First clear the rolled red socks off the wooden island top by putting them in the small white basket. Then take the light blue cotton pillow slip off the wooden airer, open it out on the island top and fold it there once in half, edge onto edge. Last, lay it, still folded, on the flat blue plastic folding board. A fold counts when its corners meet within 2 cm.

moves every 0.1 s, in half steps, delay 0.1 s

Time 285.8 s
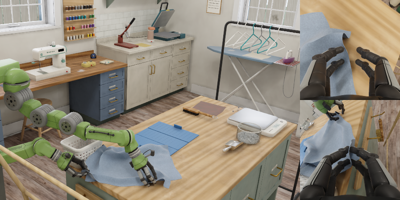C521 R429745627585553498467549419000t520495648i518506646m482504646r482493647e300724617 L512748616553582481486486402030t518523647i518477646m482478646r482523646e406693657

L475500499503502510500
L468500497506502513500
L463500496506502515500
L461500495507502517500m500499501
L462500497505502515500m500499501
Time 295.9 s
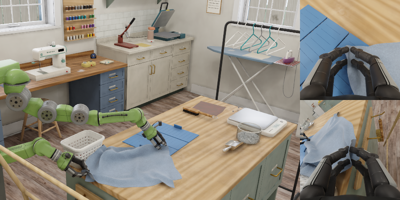C521 R429745627585553498467549419000t520495648i518506646m482504646r482493647e300723617 L529746705565576506502506400000t518506647i518491647m482490647r482510647e411696694

Lt500495500i500505500m500507499r500493499
Lt500495500i500506500m500508499r500492499
Lt500495499i500508499m500509498r500493498
Lt500493497i500509496m500510496r500489496
Lt500482490i500525486m500526486r500473485
Lt500471481i500540471m500540471r500458471
Lt500465474i500548460m500549459r500450458
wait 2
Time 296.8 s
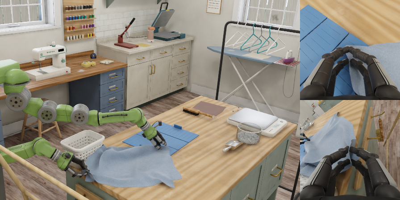C521 R429745627585553498467549419000t520495648i518506646m482504646r482493647e300723617 L529746705565576506502506400000t518502647i518493648m482493648r482509649e411696694

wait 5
Re502492499 L497494503e501482502
L498490509499498498500
L500484515501498496500
L501486516501498496500
L503484518500498494500
L504488520502496493500
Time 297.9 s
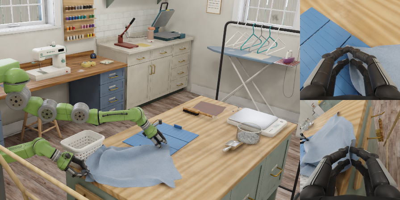C521 R429745627585553498467549419000t520495648i518506646m482504646r482493647e300722617 L530743708566574507504506400000t518502647i518493648m482493648r482509649e411694696

L504492522502496491500
L504492520502498491500
L501496518502498491500
L502496514
L500496508501498496500
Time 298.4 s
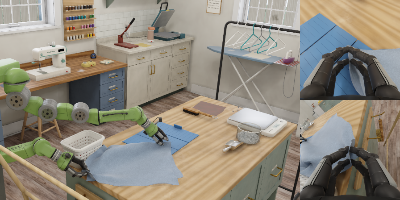C521 R429745627585553498467549419000t520495648i518506646m482504646r482493647e300722617 L532742713571570509507506400000t518502647i518493648m482493648r482509649e411695698

hold
hold
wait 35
Lt500471479i500543466m500544465r500455465
Lt500491492i500521485m500522485r500477484
Lt500517499i500491497m500491497r500507497
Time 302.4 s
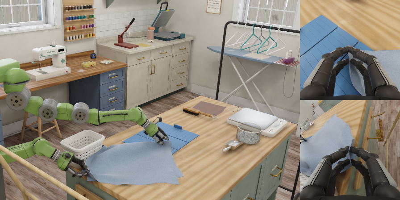C521 R429745627585553498467549419000t520495648i518506646m482504646r482493647e300722617 L533742714572569510507507400000t518503646i518493648m482492648r482509648e411695698

Lt500523500i500479499m500480498r500519498
Lt500522501m500476499r500522499
Lm500482501r500519501
Lm500493501r500507501
Lm500500501r500501501
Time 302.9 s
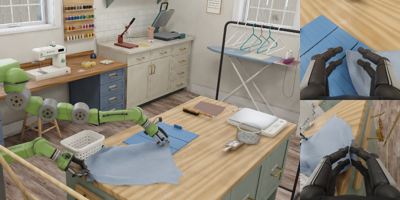C521 R429745627585553498467549419000t520495648i518506646m482504646r482493647e300722617 L533742714572569510507507400039t518528646i518473646m482471647r482529647e411695698

Lr500498500
Li500499500
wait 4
L495496497
hold
hold
L494496500
hold
L494494500t500503500i500497500m500497500r500503500
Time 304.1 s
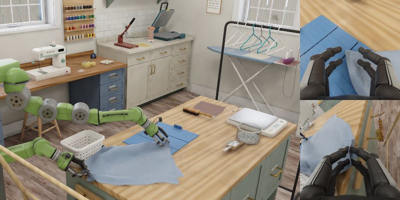C521 R429745627585553498467549419000t520495648i518506646m482504646r482493647e300722617 L533742714572569510507507400040t518528646i518472646m482472647r482528646e411695698

L493484498498500501500t500509500i500491500m500491500r500508500
L493472496497498503500t500514500i500486500m500486500r500514500
L488454495496498507500t500512500i500488500m500488500
L480442489496498514500i500492500m500492500r500508500
L467444479494498523500r500504500
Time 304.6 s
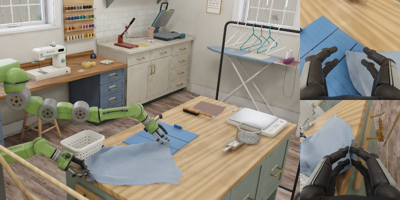C521 R429745627585553498467549419000t520495648i518506646m482504646r482493647e300722617 L531734713568573509508504400067t518542646i518459647m482459647r482541646e412691697

L453454468492498529500
L444466458491498534500
L438474454492500538500e508444485
L433486449493504540500e509458483
R498498501500498500500 L432498447494506537500e509472481
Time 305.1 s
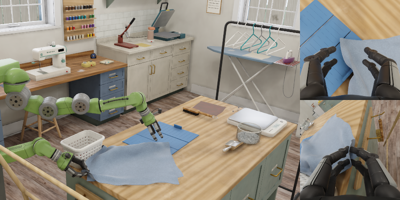C521 R429745627585553498467549419000t520495648i518506646m482504646r482493647e300722617 L518727703545589504508501400069t518543646i518457647m482457647r482543646e413679694

L443504456496506530500e506482484
L460502470498504521500e505486488
L477502484
hold
hold
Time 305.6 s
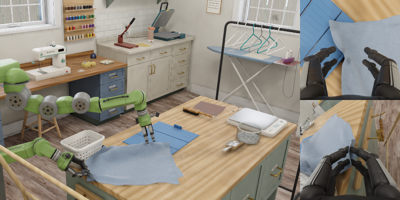C521 R429745627585553499468549419000t520495648i518506646m482504646r482493647e300722617 L510728696530595502505500400069t518543646i518457647m482457647r482543646e414677691

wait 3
L494498500
hold
hold
L494498500
hold
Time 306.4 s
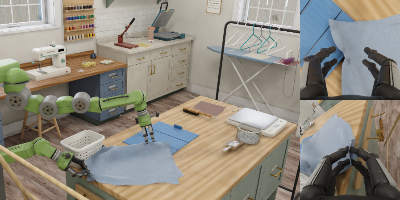C521 R429745627585553499468549419000t520495648i518506646m482504646r482493647e300722617 L510728696530595502505500400069t518543646i518457647m482457647r482543646e414677691

L493500498
L488504495499498502500
L481512493498498507500
Re504498501 L473520487497496511500e503506495
Re504496501 L466528485498494515500e502516493
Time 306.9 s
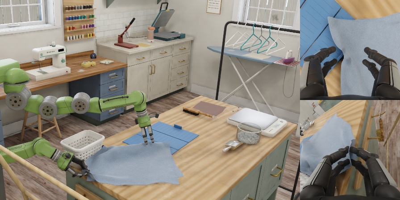C521 R429745627585553499468549419000t520495648i518506646m482504646r482493647e300722617 L508731695527596501506499400069t518543646i518457647m482457647r482543646e414678691

L469530486498494513500
L476530490498496509500
L483526492
L488526495501500502500
L490526495
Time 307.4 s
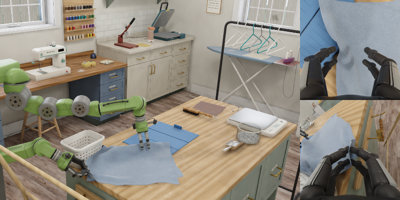C521 R429745627585553499468549419000t520495648i518506646m482504646r482493647e300722617 L503738692519598501510499400069t518543646i518457647m482457647r482543646e413683689

L493524496
L493522496499502502500
L493514498
L494504500500500500500
R496498499
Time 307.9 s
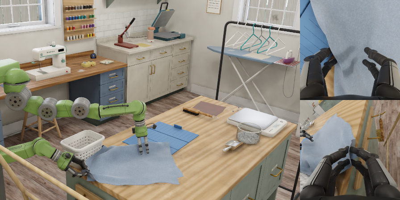C521 R429745627585553499468549419000t520495648i518506646m482504646r482493647e300722617 L502744692517599500509499400069t518543646i518457647m482457647r482543646e413685689

hold
hold
Lt500499500i500501500m500501500r500499500
Lt500495500i500505500m500505500r500495500
hold
Lt500495500i500505500m500505500r500495500
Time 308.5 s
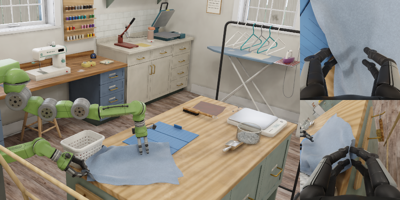C521 R429745627585553499468549419000t520495648i518506646m482504646r482493647e300722616 L502744692518598501509499400062t518539646i518461647m482461647r482540647e413685689

Lt500495500i500505500m500505500r500495500
Lt500495500i500505500m500505500r500495500
Lt500495500i500505500m500505500r500495500
Lt500495500i500505500m500505500r500495500
Lt500495500i500505500m500505500r500495500
Lt500495500i500505500m500505500r500495500
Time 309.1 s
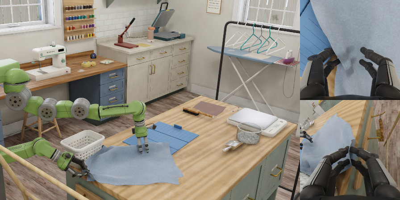C521 R429745627585553499468549419000t520495648i518506646m482504646r482493647e299722616 L502744692518598501509499400047t518531647i518468647m482468647r482532647e413685689

Lt500495500i500505500m500505500r500495500
Lt500495500i500505500m500506500r500495500
Lt500495500i500505500m500505500r500495500
Lt500495500i500505500m500505500r500495500
Lt500495500i500505500m500505500r500495500
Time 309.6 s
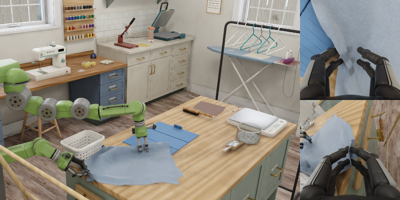C521 R429745627585553499468549419000t520495648i518506646m482504646r482493647e299722616 L502744692518598501509499400033t518523646i518475647m482475647r482525647e413685689

Lt500495500i500505500m500506500r500495500
Lt500495500i500505500m500505500r500495500
Lt500495500i500505500m500506500r500495500
Lt500495500i500505500m500506500r500495500
Lt500495500i500505500m500506500r500495500
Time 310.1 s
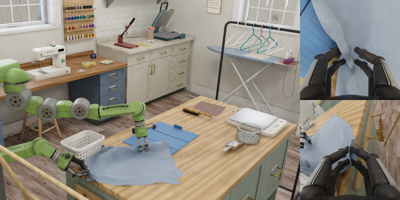C521 R429745627585553499468549419000t520495648i518506646m482504646r482493647e299722616 L502744692518598501509499400018t518516646i518482647m482482647r482518647e413685689

Lt500495500i500505500m500506500r500495500
Lt500495500i500505500m500506500r500495500
Lt500495500i500506500m500506500r500495500
Lt500495500i500506500m500506500r500495500
Lt500495500i500506500m500506500r500495500
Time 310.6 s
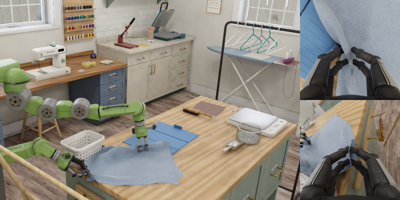C521 R429745627585553499468549419000t520495648i518506646m482504646r482493647e299722616 L502744692518598501509499400003t518508647i518489647m482491647r482511647e413685689

Lt500495500i500506500m500506500r500495500
Lt500494500i500507499m500507499r500494500
Lt500493499i500509498r500493499
Lt500498499i500505498m500505498r500491499
Lt500489494i500517492m500516492r500485493
Lt500476486i500535479m500534479r500468480
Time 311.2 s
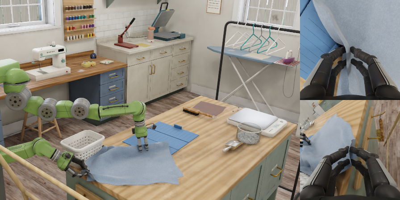C521 R429745627585553499468549419000t520495648i518506646m482504646r482493647e300722616 L502744692518598501509499400000t518506648i518490649m482492649r482508649e413685689

Lt500465476i500547464m500548462r500455464
Lt500463474i500550460m500550458r500453460
hold
Lr500453461
Ri500476487m500478487r500525486
Rt499511493i500485492m500487492r500516491
Rt499495497i500502498m500504498r500499497
Rt499485499i500515500m500517500r500486499
Rt499484499i500517501m500518501r500485499
Rt499487500i500516501m500517501r500486500
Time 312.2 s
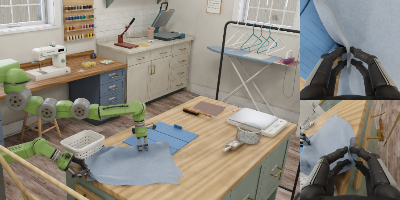C521 R429745627585553499468549419010t519486646i518512645m482512645r482487646e300722616 L502744692518598501509499400000t518505648i518490648m482493648r482508648e413685689

Rt500495500i500507501m500507501r500493501
Ri500502500r500498500
Rm500499500
Rt500501500i500499500m500499500r500501500
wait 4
R500498500
hold
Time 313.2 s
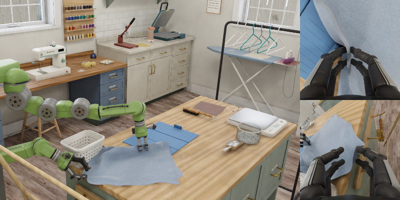C521 R429745627585553499468549419028t519478646i518522647m482522647r482478647e300722617 L502744692518598501509499400000t518505648i518490648m482493648r482508648e413685689

hold
hold
L497492505
L499486511499498498500
L501480516501496496500
L502478520501496496500
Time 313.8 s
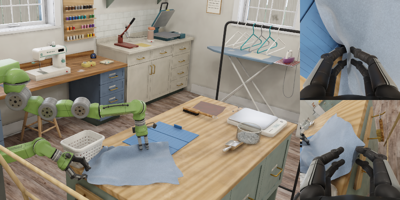C521 R429745627585553499468549419028t519478646i518522647m482522647r482478647e300722617 L503743693519598501510499401000t518505648i518490648m482493648r482508648e413684690

L503482524501496496500
L504486528500496494500
L505492530500496494500
L504492528500496494500
L503492524500496494500
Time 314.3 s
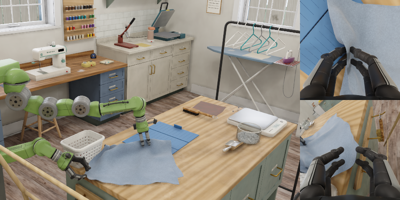C521 R429745627585553499468549419028t519478646i518522647m482522647r482478647e300722617 L505740700523597501514498401000t518505648i518490648m482493648r482508648e413683693

L502496520501496496500
L500494513
L497496503501500498500
L496498499
hold
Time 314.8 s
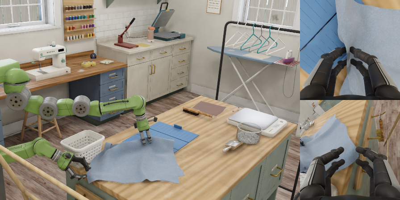C521 R429745627585553499468549419028t519478646i518522647m482522647r482478647e300722617 L506740703525597502515499401000t518505648i518490648m482493648r482508648e413684695

hold
hold
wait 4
L493498506500498500500
L493500512
L494500521499496498500
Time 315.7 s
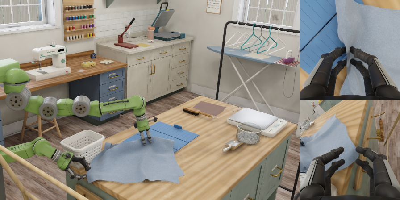C521 R429745627585553499468549419028t519478646i518522647m482522647r482478647e300722617 L506740704525597503516499401000t518505648i518490648m482493648r482508648e413683695

L493502525499496498500
L493502527499496498500
L495500526501496498500
L494502523502496499500
L495502518
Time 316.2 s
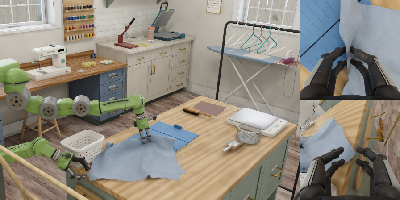C521 R429745627585553499468549419028t519478646i518522647m482522647r482478647e300722617 L506740711526596503519498402000t518505648i518490648m482493648r482508648e413684698

L495502512499498498500
hold
L496500501
hold
hold
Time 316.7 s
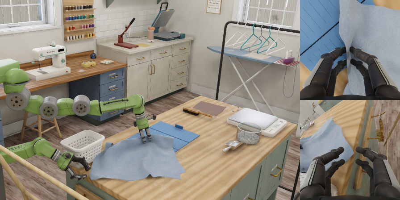C521 R429745627585553499468549419028t519478646i518522647m482522647r482478647e300722617 L506741712526596503520498402000t518505648i518490648m482493648r482508648e413684699

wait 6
L501496504503502497500
L509492510504506493500
L519486515507508488500
L524484518508510483500
L527484515509512481500
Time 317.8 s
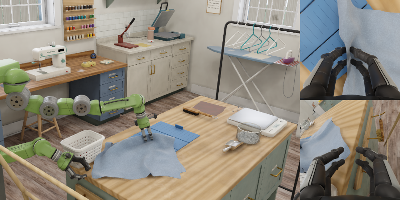C521 R429745627585553499468549419028t519478646i518522647m482522647r482478647e300722617 L510739715533594505515500401000t518505648i518490648m482493648r482508648e413685700

L529486512509512481500
L532488509509512481500
L531492507511512480500
L533494505510512478500
L532496501510512478500
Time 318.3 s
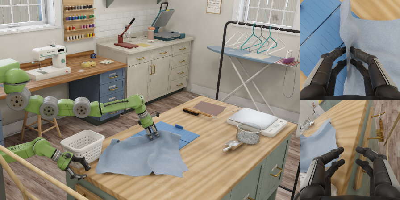C521 R429745627585553499468549419028t519478646i518522647m482522647r482478647e300722616 L520737717549587508505507400000t518505648i518490648m482493648r482508648e412689700

L532500495510512478500
L530504489510512478500
L531506485512512478500
L530506483512512478500
L527510479510512478500
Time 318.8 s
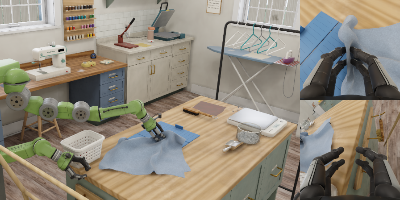C521 R429745627585553499468549419028t519478646i518522647m482522647r482478647e300722616 L529738715565575510496516401000t518505648i518490648m482493648r482508648e412695698

L523510479510512478500
L520512475511512480500
L519512473511510480500
L516508477508508483500
L509508481507508488500
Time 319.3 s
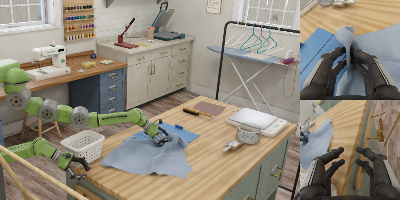C521 R429745627585553499468549419028t519478646i518522647m482522647r482478647e300722617 L536741709577563509491526404000t518505648i518490648m482493648r482508648e410701695

hold
hold
L496496499499500498500
L496498499
hold
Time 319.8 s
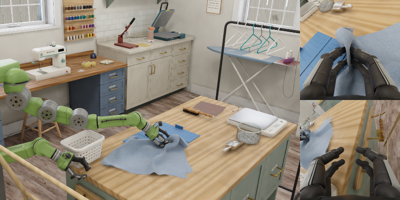C521 R429745627585553499468549419028t519478646i518522647m482522647r482478647e300722617 L537742707579560509489527404000t518505648i518490648m482493648r482508648e410703695

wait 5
Lt500468477i500546464m500545463r500457465
Lt500488490i500525484m500523483r500478484
Lt500515498i500492497m500490497r500510497
Lt500527499i500477499m500474499r500525499
Lt500529501i500472500m500471500r500528501
Lt500518501i500479501m500478501r500521501
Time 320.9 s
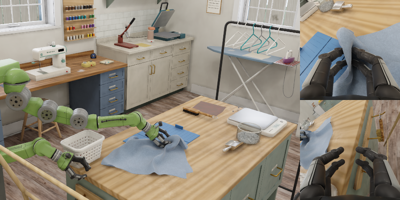C521 R429745627585553499468549419028t519478646i518522647m482522647r482478647e300722617 L537742707579560508489527404027t518523646i518480646m482481646r482520646e410703695

Lt500505500i500492500m500492500r500508500
hold
hold
Lt500499500
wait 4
L498496499
hold
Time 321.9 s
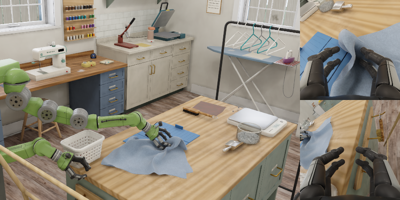C521 R429745627585553499468549419028t519478646i518522647m482522647r482478647e300722617 L537742707579560508489527404050t518533646i518467646m482467647r482533646e410702695

hold
hold
L492488500499500502500
L485476500497498509500
L479460500494496516500
